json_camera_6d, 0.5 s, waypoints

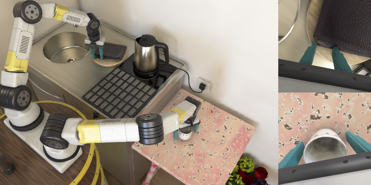R 256 229 1532, 1 64 77, -94 27 -21, 110. L -257 -221 1705, 1 64 77, 98 14 -13, 42. Camera 2089, -1 -64 -77
{"right": {"position": [0.256, 0.229, 1.532], "rotation": [0.338, 0.723, -0.602, -0.941, 0.266, -0.209], "gripper": 0.110}, "left": {"position": [-0.257, -0.221, 1.705], "rotation": [0.193, -0.756, 0.625, 0.981, 0.140, -0.133], "gripper": 0.042}}

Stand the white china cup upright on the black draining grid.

{"right": {"position": [0.255, 0.232, 1.536], "rotation": [0.338, 0.722, -0.603, -0.941, 0.270, -0.205], "gripper": 0.066}, "left": {"position": [-0.254, -0.219, 1.707], "rotation": [0.193, -0.761, 0.619, 0.981, 0.142, -0.131], "gripper": 0.022}}
